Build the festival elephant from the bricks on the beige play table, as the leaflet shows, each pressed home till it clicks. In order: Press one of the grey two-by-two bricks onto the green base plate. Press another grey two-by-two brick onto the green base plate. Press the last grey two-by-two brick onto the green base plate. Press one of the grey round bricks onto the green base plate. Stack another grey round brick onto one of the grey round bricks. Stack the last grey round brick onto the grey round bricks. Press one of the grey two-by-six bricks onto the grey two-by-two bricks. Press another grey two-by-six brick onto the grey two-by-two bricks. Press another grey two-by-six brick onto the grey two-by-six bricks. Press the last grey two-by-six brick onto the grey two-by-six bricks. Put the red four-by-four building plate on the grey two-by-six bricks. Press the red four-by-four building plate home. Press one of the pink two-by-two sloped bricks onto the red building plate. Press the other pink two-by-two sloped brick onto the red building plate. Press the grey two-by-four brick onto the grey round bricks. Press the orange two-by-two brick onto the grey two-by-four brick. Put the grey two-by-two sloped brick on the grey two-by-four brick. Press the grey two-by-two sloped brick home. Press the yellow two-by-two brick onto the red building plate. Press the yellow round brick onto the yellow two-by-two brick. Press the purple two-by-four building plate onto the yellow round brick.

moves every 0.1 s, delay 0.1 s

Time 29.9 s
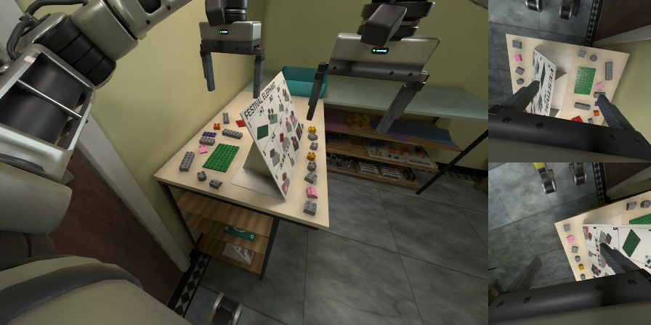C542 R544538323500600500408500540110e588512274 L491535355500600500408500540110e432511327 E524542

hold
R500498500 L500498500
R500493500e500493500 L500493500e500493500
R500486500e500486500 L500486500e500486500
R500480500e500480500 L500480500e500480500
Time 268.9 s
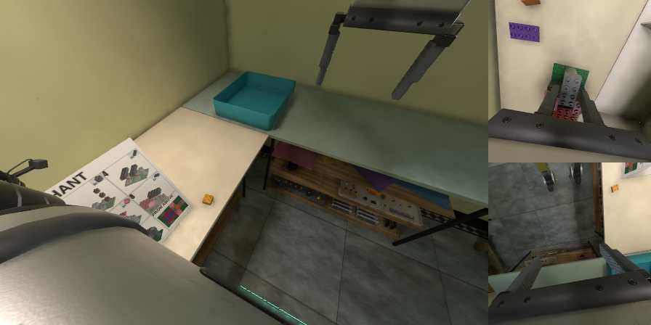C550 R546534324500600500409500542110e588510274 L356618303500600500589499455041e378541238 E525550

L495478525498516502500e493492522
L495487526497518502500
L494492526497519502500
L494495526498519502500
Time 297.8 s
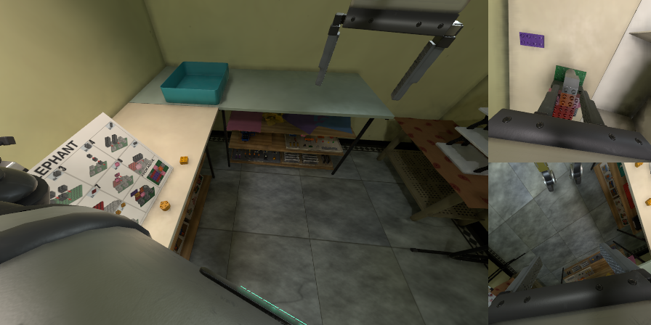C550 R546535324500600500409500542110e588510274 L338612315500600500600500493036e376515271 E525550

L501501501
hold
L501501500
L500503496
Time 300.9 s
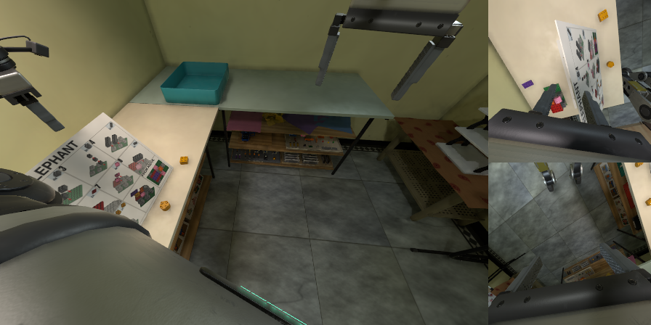C550 R546535324500600500409500542110e588510274 L382564342499600500577501436050e383496271 E525550

L545509531500516499500
L543517528500517500500
L540524525500517500500
L536533523500516500500
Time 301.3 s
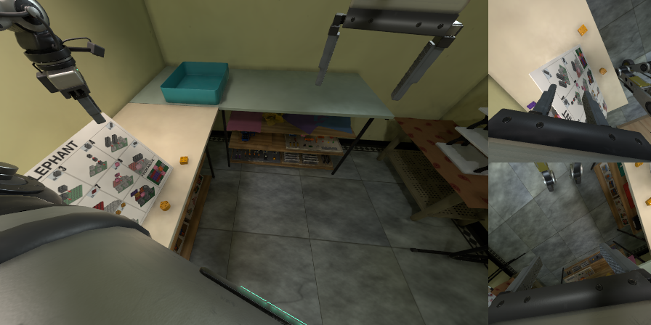C550 R546535324500600500409500542110e588510274 L400571354500600500559500419050e382505285 E525550

L533541522500516499500
L529546519501516499500
L524548515501516500500
L522549514501516500500e511584516
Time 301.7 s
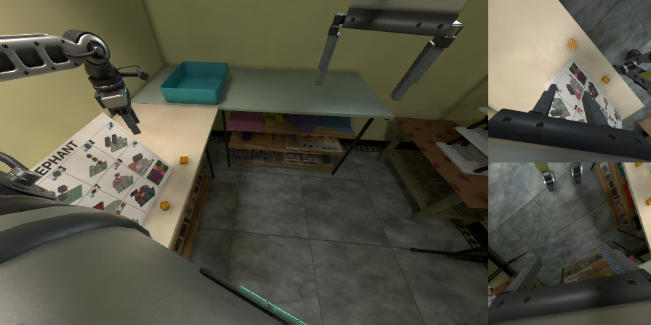C550 R546535324500600500409500542110e588510274 L413589362500600500538500408050e383530296 E525550

L522550515500515500500
L524549515500515500500
L524550513500514500500
L522547513501510500500
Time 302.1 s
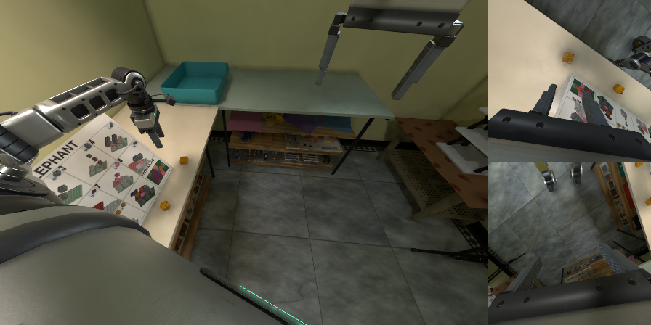C550 R546535324500600500409500542110e588510274 L422610368500600499518499402050e392554302 E525550

L520542514501506500500
L516534512501503500500
L512527508
L505519504
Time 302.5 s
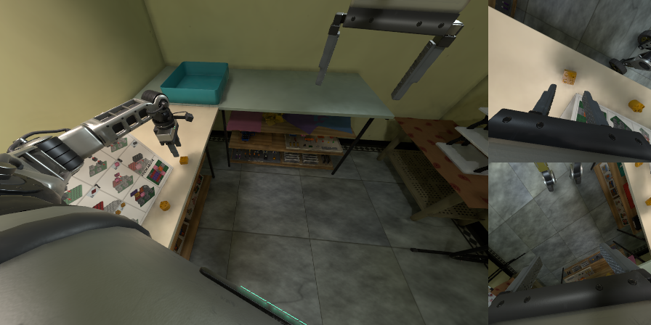C550 R546535324500600500409500542110e588510274 L429626372500600500512500401050e401564306 E525550

L501513501
L500506500
hold
L500500500
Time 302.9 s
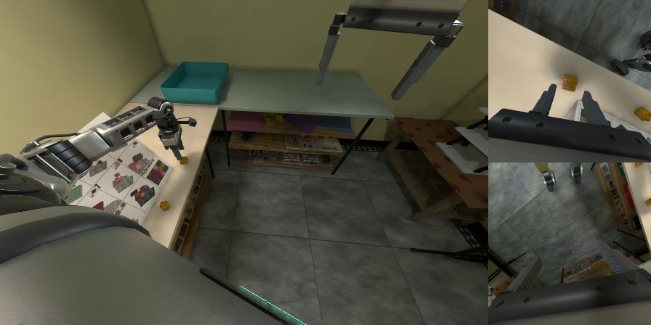C550 R546535324500600500409500542110e588510274 L430629373500600500512500401050e402565307 E525550

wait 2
L501510500500501500500
L502520501500502501500
L503524501
L502520501
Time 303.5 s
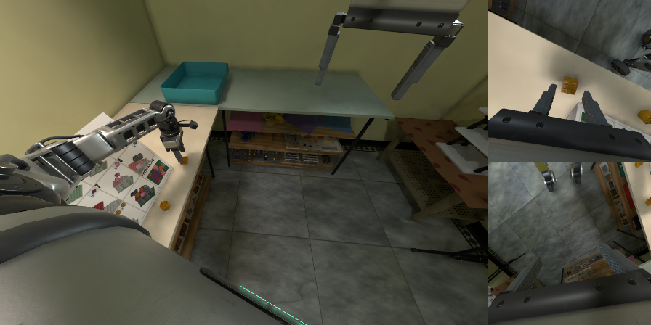C550 R546535324500600500409500542110e588510274 L430635373500600500510500401050e405568307 E525550

L501513500
L500507500
L500503500
hold
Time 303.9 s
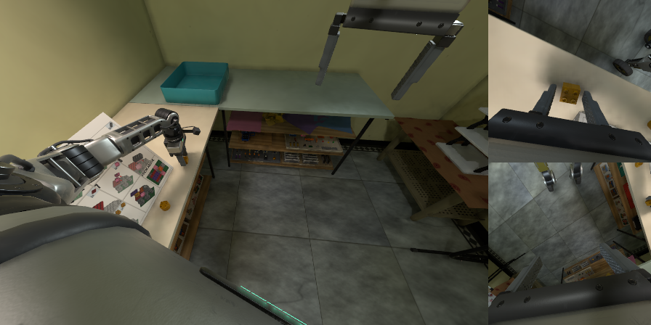C550 R546535324500600500409500542110e588510274 L431640373499600500510500401050e406569307 E525550

hold
L500500500500500500460
L500500500500500500460
L500500500500500500461
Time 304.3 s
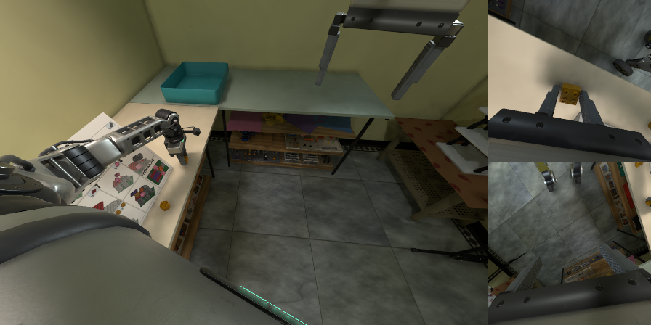C550 R546535324500600500409500542110e588510274 L431640373499600500510500401031e406569307 E525550

hold
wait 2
L500487500
L499473499
L493461495e483486495
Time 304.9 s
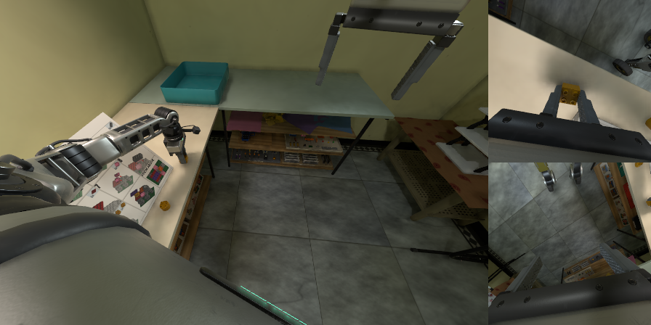C550 R546535324500600500409500542110e588510274 L431634373499600500510501401031e404567307 E525550

L487456490
L482452485499501499500
L481450482
L482452481499501500500
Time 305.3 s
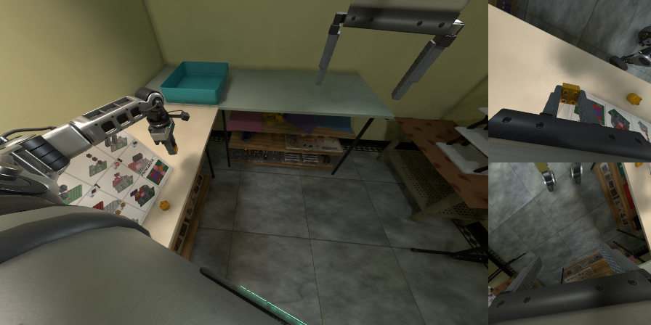C550 R546535324500600500409500542110e588510274 L424614367500600501510501400031e392556302 E525550

L482455482499502500500
L481457484
L482458486500502500500
L482457486500502500500e491421487
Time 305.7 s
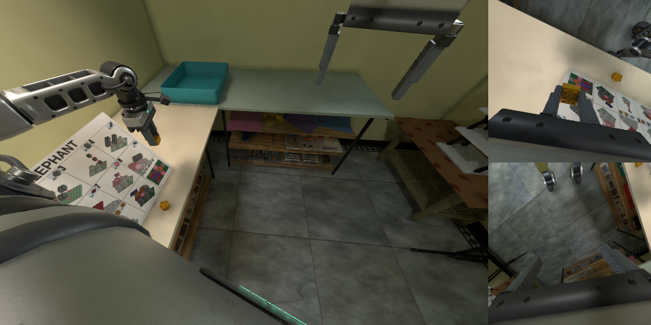C550 R546535324500600500409500542110e588510274 L416596360499600500507501400031e383533297 E525550

L480454485e498422482
L476454483499501499500e501436476
L474458481499502499500
L471463476500502500500
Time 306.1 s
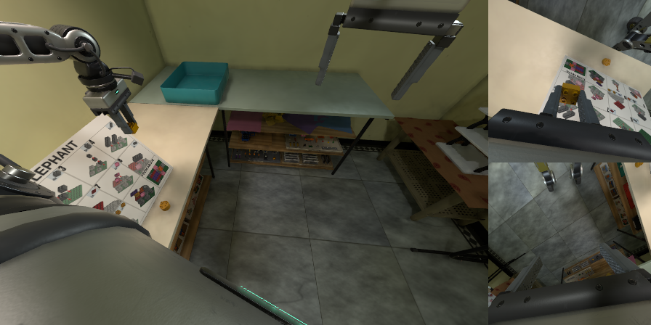C550 R546535324500600500409500542110e588510274 L407577353500600500504500400031e383505287 E525550

L467466471500502500500
L463472468
L461479468499502500500
L459486467
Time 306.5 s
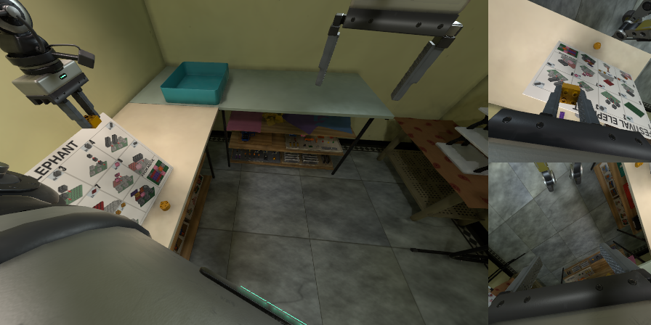C550 R546535324500600500409500542110e588510274 L392565340500600501502501400031e383494270 E525550

L457492466499502501500
L457500464
L459506464500502500500
L462514466500502500500
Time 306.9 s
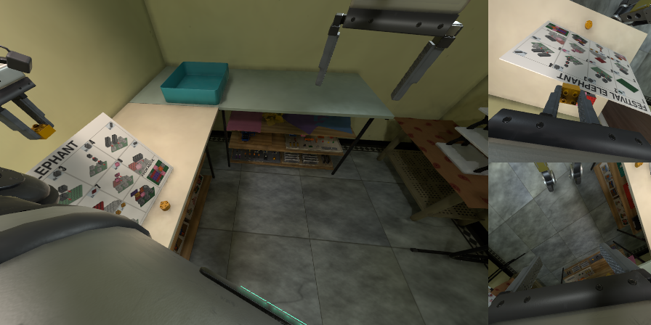C550 R546535324500600500409500542110e588510274 L374564325500600500499500400031e384493255 E525550

L465521468499502500500
L466527470499502501500
L466530470500502501500
L468534471
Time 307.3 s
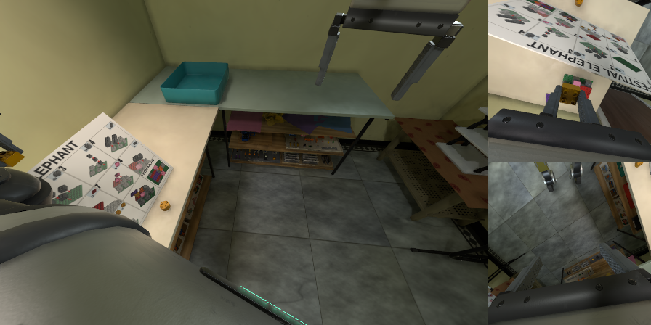C550 R546535324500600500409500542110e588510274 L359575312500600500496500400031e383496248 E525550

L470538473500502500500e495513495
L472542475
L472544475
L473542476500501501500
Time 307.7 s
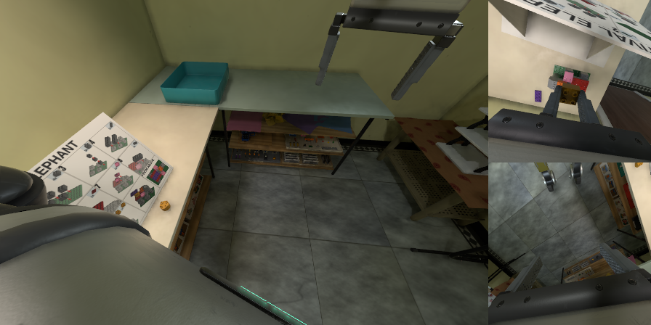C550 R546535324500600500409500542110e588510274 L347592300501600500494500400031e380503246 E525550

L475538478
L480532483
L485527488
L490520493
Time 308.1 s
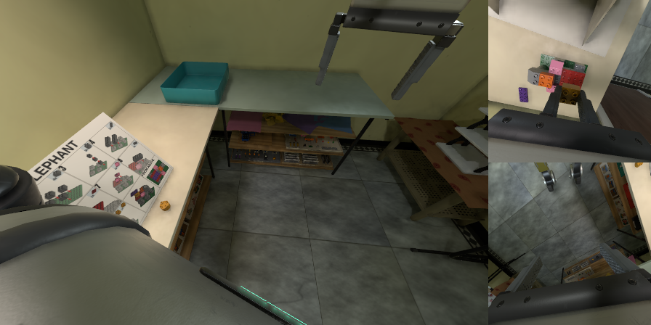C550 R546535324500600500409500542110e588510274 L338607293500600500493500400031e377512247 E525550

L496513497
L500507499
hold
hold
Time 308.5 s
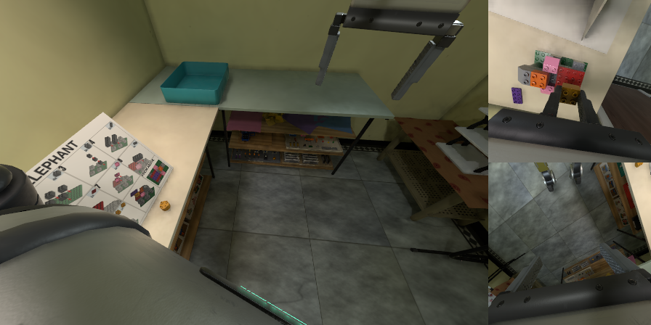C550 R546535324500600500409500542110e588510274 L337611292500600500493500400031e376514248 E525550

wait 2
L501509501500501500500
L501519502
L502524502500501500500
L501522502
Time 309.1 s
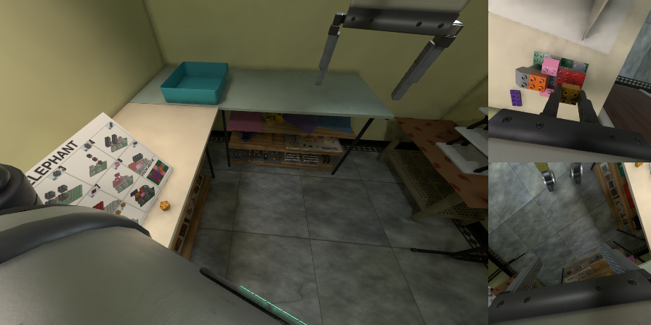C550 R546535324500600500409500542110e588510274 L337616293500600500492500400031e375517250 E525550

L500514501
L499506500
L500502499
L500501499
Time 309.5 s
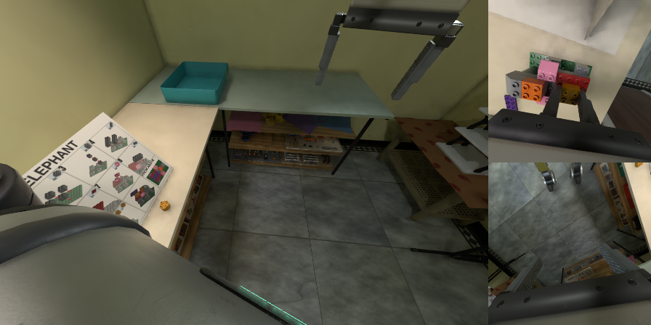C550 R546535324500600500409500542110e588510274 L337621293500600500492500400031e375520252 E525550

L500501499
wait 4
L499500499
L499499499499499499500
L499499499
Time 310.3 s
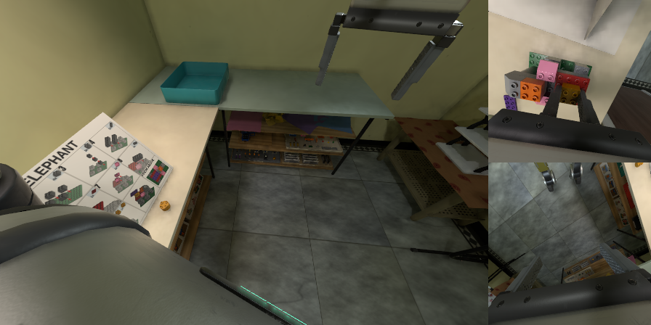C550 R546535324500600500409500542110e588510274 L337621292500600500492500400031e375520252 E525550

L500500499
L500501499
L500502499
hold
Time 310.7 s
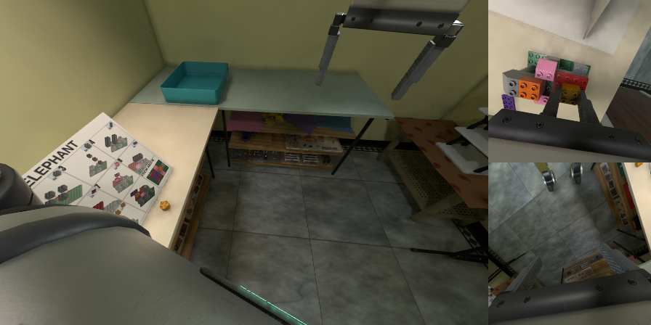C550 R546535324500600500409500542110e588510274 L337621292500600500493500400031e375520252 E525550

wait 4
L500500500500501500500
L500499501
hold
hold
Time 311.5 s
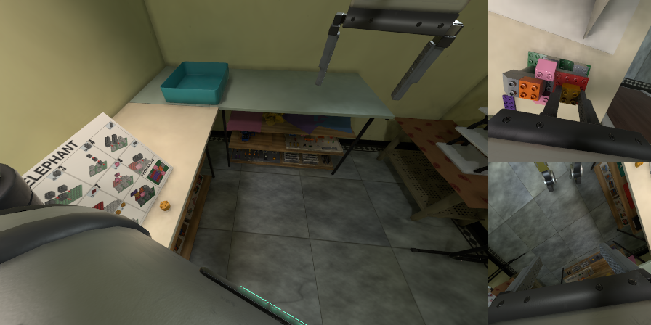C550 R546535324500600500409500542110e588510274 L337621292500600500492500400031e375520252 E525550

L500501500
L500502499
L500502500
L500501500
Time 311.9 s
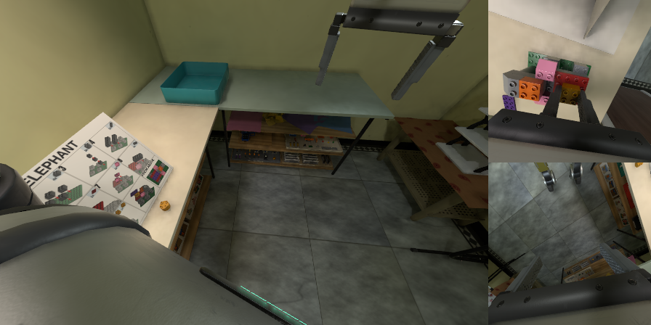C550 R546535324500600500409500542110e588510274 L337621292500600500492500400031e375520252 E525550

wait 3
L500506500
L500510500
L500509500
L500508500500500500500
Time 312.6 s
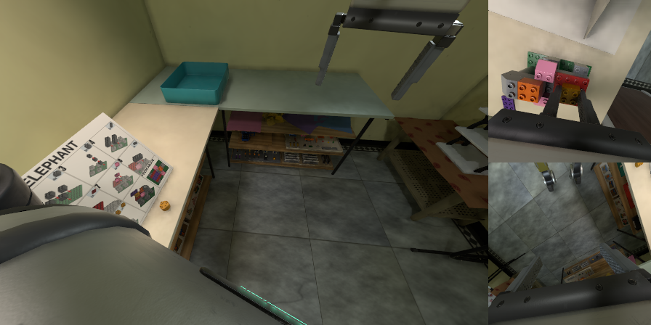C550 R546535324500600500409500542110e588510274 L337622292500600500492500400031e374521252 E525550

hold
hold
L500505500
L500502501500500500515
L501502501500500500510
